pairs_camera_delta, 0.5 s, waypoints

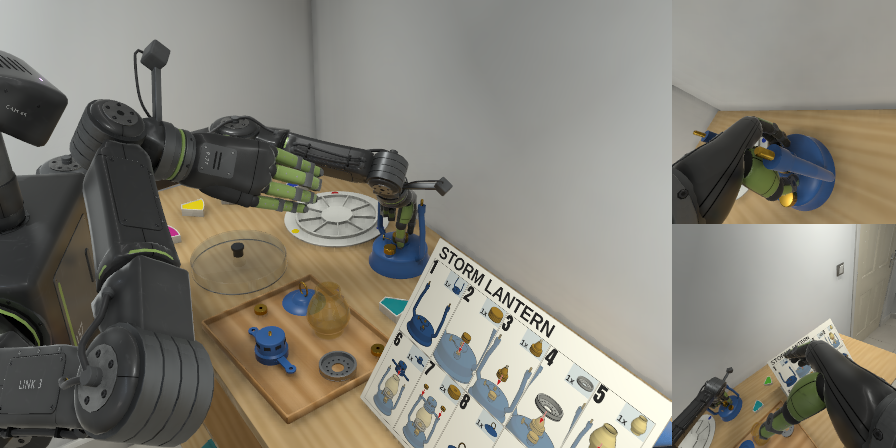R -81 -68 907, 30 11 95, 94 15 -32, 96, tips 15 -12 123, 21 106 124, 4 106 125, -13 107 122, -28 104 102. L 141 23 1480, 3 86 52, -26 50 -82, 43, tips 15 -18 124, 24 -75 125, 6 -76 125, -10 -41 60, -22 -40 55. Base. Camera 870, -2 -85 -53

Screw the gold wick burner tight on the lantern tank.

R: position x=+0 y=+0 z=+0 | L: position x=-6 y=-41 z=-23 rotation rx=+0.3 ry=-14.9 rz=-8.8 grip=-1 thumb thumb_x=+0 thumb_y=-1 thumb_z=+1 index index_x=+0 index_y=+0 index_z=+0 middle middle_x=+0 middle_y=+1 middle_z=+0 ring ring_x=+0 ring_y=+1 ring_z=+5 little little_x=+0 little_y=+2 little_z=+4 | base forward=+0 left=+0 turn_left=+0.0
